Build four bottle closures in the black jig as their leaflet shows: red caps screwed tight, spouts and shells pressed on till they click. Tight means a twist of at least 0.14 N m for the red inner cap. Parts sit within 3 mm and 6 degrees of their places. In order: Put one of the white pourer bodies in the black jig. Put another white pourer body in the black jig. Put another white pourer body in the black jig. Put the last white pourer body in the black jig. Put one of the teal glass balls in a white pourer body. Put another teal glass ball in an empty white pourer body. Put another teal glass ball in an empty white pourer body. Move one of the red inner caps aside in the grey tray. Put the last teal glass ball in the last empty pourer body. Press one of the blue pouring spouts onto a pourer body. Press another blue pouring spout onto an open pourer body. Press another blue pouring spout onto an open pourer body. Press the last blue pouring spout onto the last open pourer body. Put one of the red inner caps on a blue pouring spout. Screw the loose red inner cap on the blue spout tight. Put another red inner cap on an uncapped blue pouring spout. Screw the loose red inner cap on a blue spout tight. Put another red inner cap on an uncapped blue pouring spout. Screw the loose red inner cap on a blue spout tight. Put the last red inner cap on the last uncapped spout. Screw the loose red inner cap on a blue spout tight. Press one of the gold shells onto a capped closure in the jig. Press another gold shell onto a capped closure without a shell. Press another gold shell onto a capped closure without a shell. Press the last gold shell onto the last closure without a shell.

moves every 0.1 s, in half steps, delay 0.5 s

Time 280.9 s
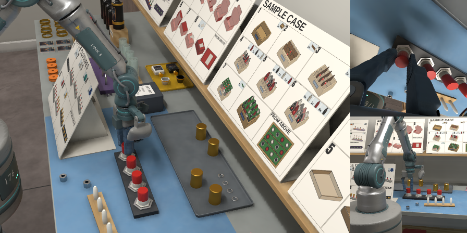C533 R471706519500600500545500411029e410569513

hold
hold
R498496499500494500500
R502496501500476500500
R506498502502450501500
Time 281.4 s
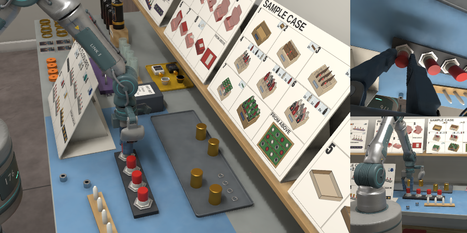C533 R470706518500600500529500404029e409568513

R509498505502420501500
R510498507503396499500
R508498513503386500500
R505498514501384499500
R502498515502384499500
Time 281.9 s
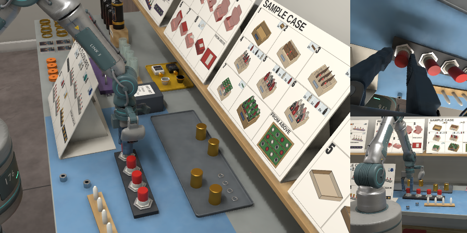C533 R470706518500600499536500407038e410568513

R498498515502386499500
R497498512502406500500
R495498507500432500500
R497498503500464500500
hold
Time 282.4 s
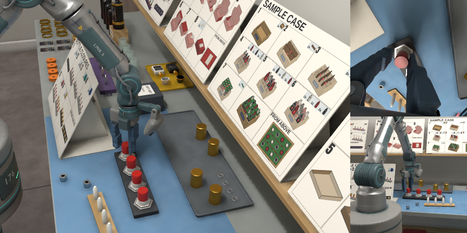C533 R472706521500600500595500470038e411570514

hold
hold
R495496497
R495494497500500500462
hold
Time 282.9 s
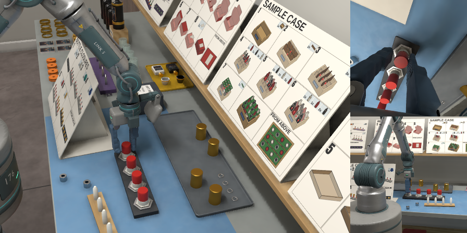C533 R472706524500600499591500542038e411570516

hold
R498498499
hold
hold
hold
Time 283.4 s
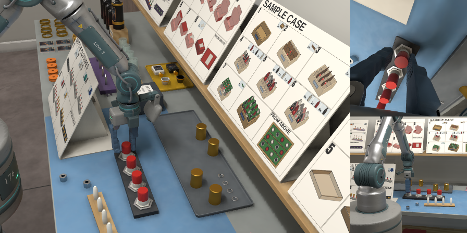C533 R472706524500600500591500542038e410569515

R498498499500506500500
R499500497500514500500
R500500496500532500500
R499500493500550500500
R499500489500578500500
R497500485498600500500
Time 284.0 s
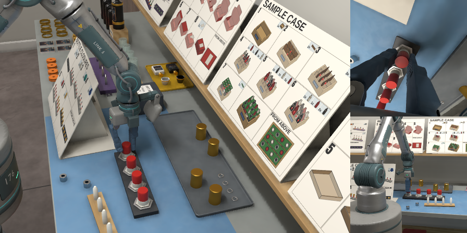C533 R472706524500600500591500542029e410569515

R495500484498612500500
R490500485498612498500
R489500487497612499500
R487500490498610501500
R486500491499590501500
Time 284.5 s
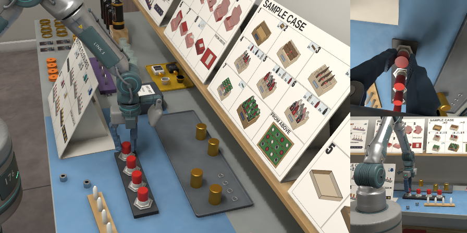C533 R472706522500600500600500506029e411570515

R486500495499566502500
R490500497499536502500
hold
hold
R498498499500500500500
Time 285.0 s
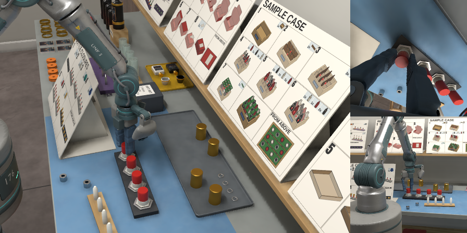C533 R471706519500600500558500418029e410569513

hold
hold
hold
R498498499500500500515
R498498499500500500509
hold
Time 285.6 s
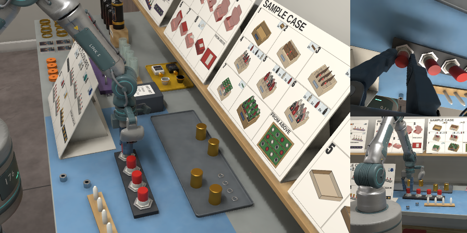C533 R470706518500600501529500404029e409568512

hold
R498496499500498500500
R500498500499480502500
R502500501497456501500
R505500504500426500500
R507498508500402500500
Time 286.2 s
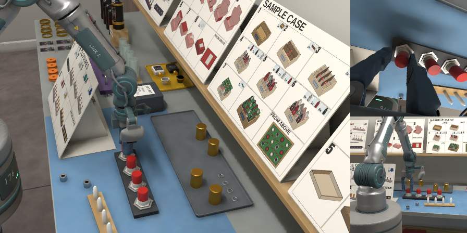C533 R470706518500600501530500404038e409568512

R508498510500388500500
R505500514500384500500
R502498515503384501500
R500498517503386501500
R498498512502404500500
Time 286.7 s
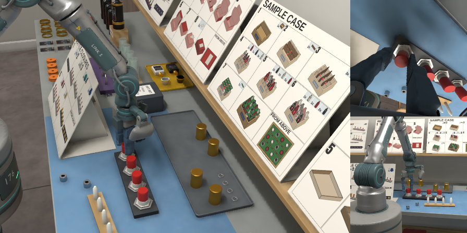C533 R471706519500600500564500423038e410569513

R495498510502428500500
R497498505502458500500
hold
hold
hold
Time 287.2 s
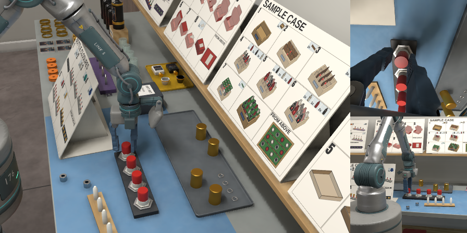C533 R472706523500600499599500516038e411570515

R497496497
R495494496501500498462
hold
hold
hold
hold
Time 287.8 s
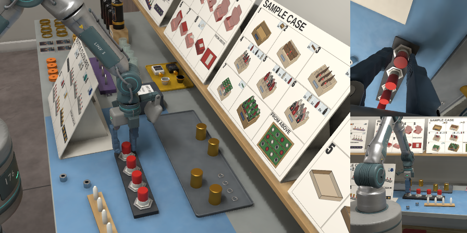C533 R472707524500600500591500541038e411570516

R499498497500506500500
R499498497500514500500
R500500496498530499500
R498500493498550499500
R499500489500576500500
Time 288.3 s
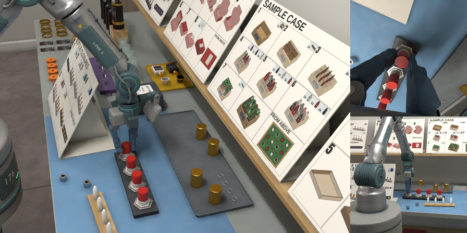C533 R472706523501600500591499541029e410569515

R497500485500596500500
R495500486498604500500
R492500487498596500500
R492500490498570501500
R492500493498546501500
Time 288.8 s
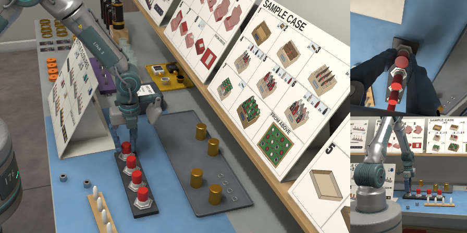C533 R472706523501600499598499520029e410569515

R494500495498532501500
R493500495498528501500
R495500497499522501500
R494500497500514500500
R494500497500510500500
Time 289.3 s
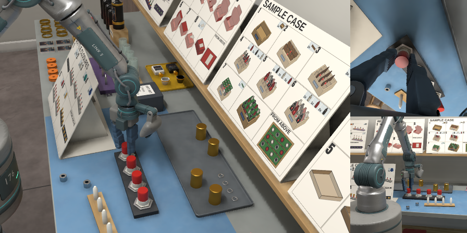C533 R472706520500600500582500443029e410569513

R494500497500510500500
R494500498499510501500
R494500498499508502500
R494500498500506500500
hold
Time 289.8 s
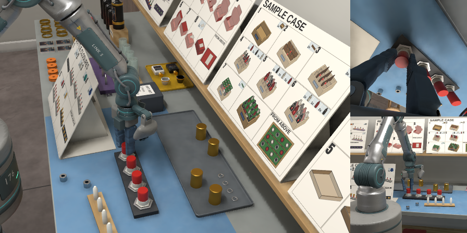C533 R471706519500600500567500426029e410569513

hold
R498498499500500500500
hold
hold
hold
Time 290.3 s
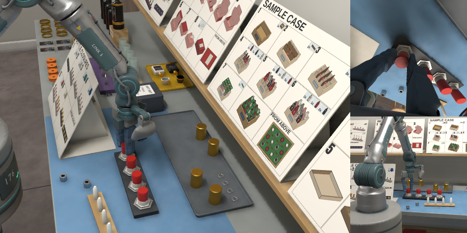C533 R471706519500600499562500422029e410569513

hold
R498498499500500500515
R498498499500500500509
hold
hold
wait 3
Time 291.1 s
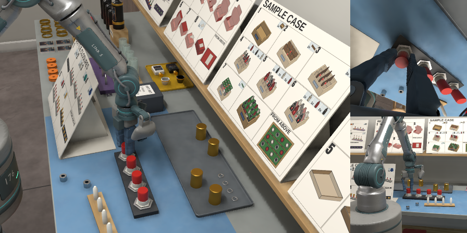C533 R471706519500600500562500422031e410569513

hold
R498482499
R500466497
R503454500499492502500
R508452503498482503507
R515464510496470505500
R519478515493460505500
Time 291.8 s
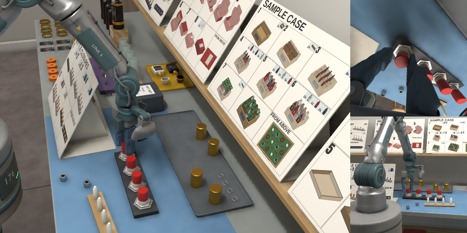C533 R471706519500600500562500422038e410569513

R521490519491450506500
R524492519490444506500
R525494519490440507500
R528494519488440504500
R527494519488442503500
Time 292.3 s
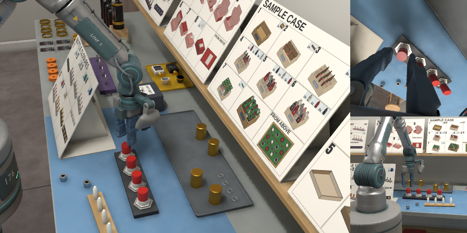C533 R473697520498600498571500430042e406566513

R526494520488442501500
R530494519488440500500
R529496518488440499500
R529496520488442497500
R529494519489442496500
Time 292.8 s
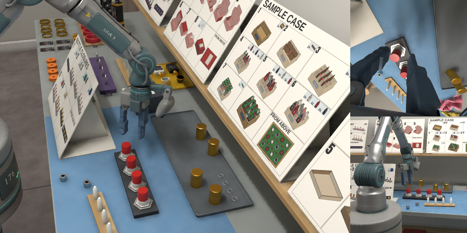C533 R480695525497599487596500473045e410570519

R531492521490442493500
R532494522489442491500
R536494526488442489500
R542496531488442489500
R550496537487442484500
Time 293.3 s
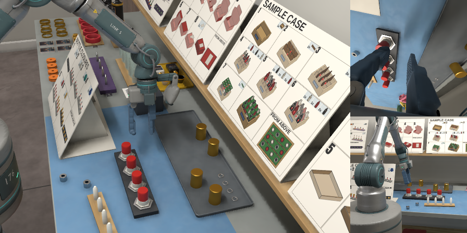C533 R488695530507597476596500527045e412573526

R560496543486446480500
R571496554487450473500
R581498563486454466500
R582500564487460466500
R577502562491468467500
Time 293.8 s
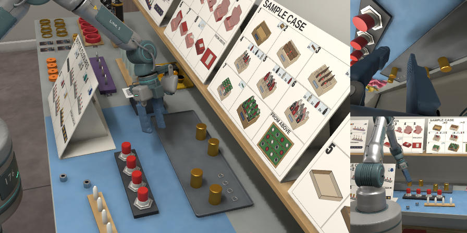C533 R498694537527593474569500572045e411573530

R566502550495476470500
R555506537498482476500
R538510522499488484500
R524512508
R510506500
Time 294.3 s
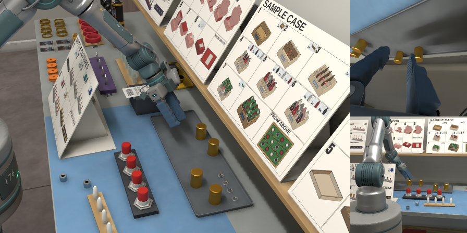C533 R517694552558579481531500595045e414579537

R504498497502500498500
hold
hold
hold
hold
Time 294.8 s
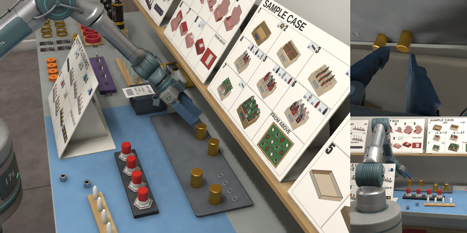C533 R529697561572568487517500599045e419588541

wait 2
R504508497
R511520496
R519532493
R521534492500500498500
R517528493
R511518494
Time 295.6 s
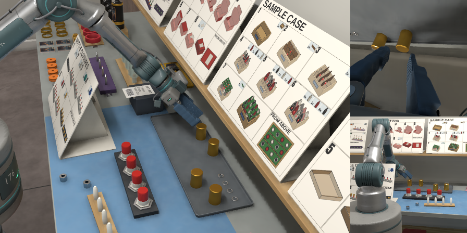C533 R530697561573567488517500599045e419588541

R505508495
hold
hold
R496496499500500500460
R497496496500500500460
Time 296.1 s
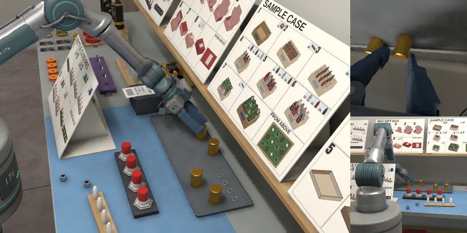C533 R535705560573567487517500599045e424595541

R497496496500500500460
R498498498
R498498498500500500490
R498498498500500500490
R498498498500500500490
hold
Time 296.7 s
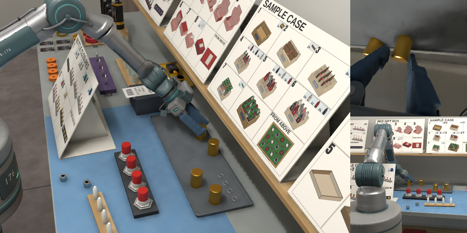C533 R536706559573567487517500599044e425597541

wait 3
R496486499
R492470499
R478452502
R464444502
R456444503
R454446501500500502500
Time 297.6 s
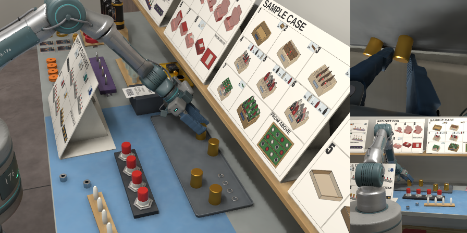C533 R536706559573567487517500599036e425597541

R449450488499494508500
R443452473500488514500
R433452457499482520500
R426452450497478525500
R428452449494478524500
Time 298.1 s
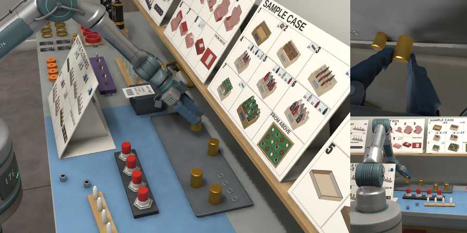C533 R530695560573567487517500599036e419587540

R433452451490480524500
R440454452485480524500
R442456451484476523500
R443462458489470519500
R442468462497464514500
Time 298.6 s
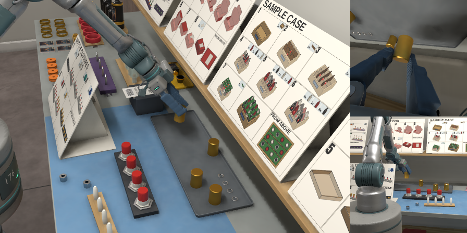C533 R514683553565575495504503600036e407570531

R447474467504462509500
R453476470506464506500
R454478470509464506500
R451476473508460506500
R447476472508458506500
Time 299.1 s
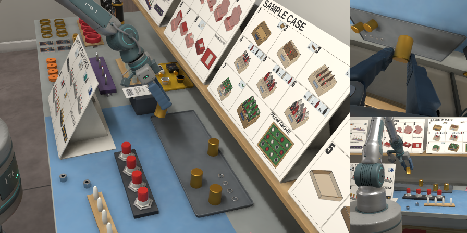C533 R499672541551586499482513598036e394558521

R447480472508456505500
R449496475512456501500
R454522483516456493500
R459542491521456487500
R462552494526456484500
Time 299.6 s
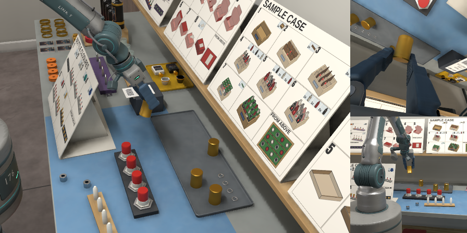C533 R486666534543588519450506586036e383551511

R462552494528458484500
R467546493526462485500
R470538496521468488500
R477534498514476493500
R484532498509484496500
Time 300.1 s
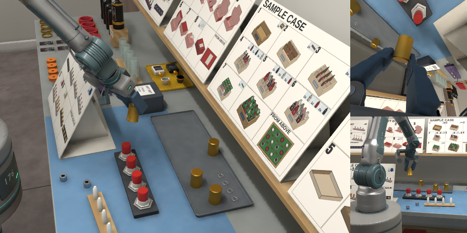C533 R474669528533583544421500561036e382551503

R491532499
R496532499502498499500
R496524501
R496514501
hold
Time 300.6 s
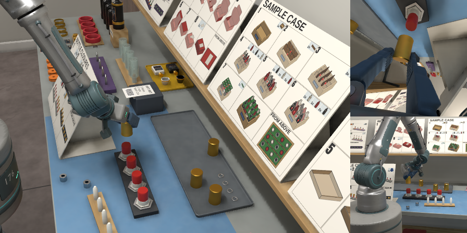C533 R466681527524568569406500533036e397559494

R498500501
hold
hold
hold
hold
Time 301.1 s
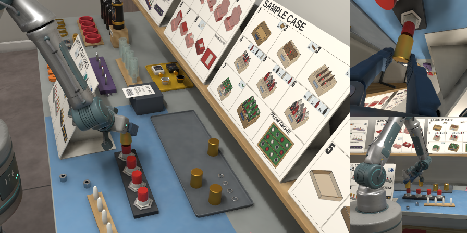C533 R465688527522566571405500530036e403564491

hold
R499498503
hold
hold
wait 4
R497502497
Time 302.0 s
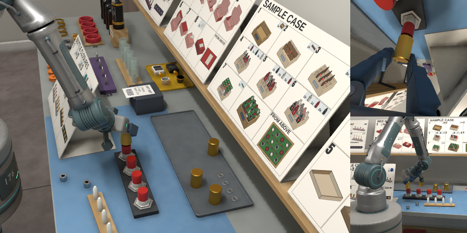C533 R465689527522567571405500530036e403564492

R496508493
R496514495
R497516499
R498510501
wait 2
R498508501
R499520503
R499530503
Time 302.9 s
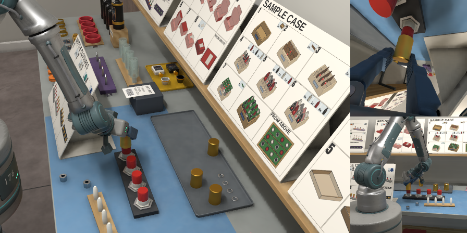C533 R465692526522567571405500530036e405566491

R498534501
R498528501
R498522501
R496516501
R496512501
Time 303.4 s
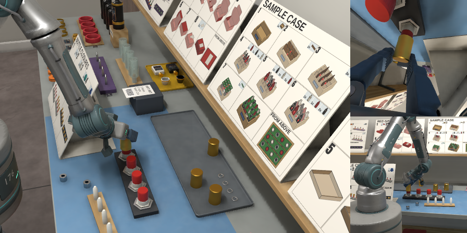C533 R465694526522567571405500530036e407568490

R498506501
hold
hold
R497502499
R498498501501500502514
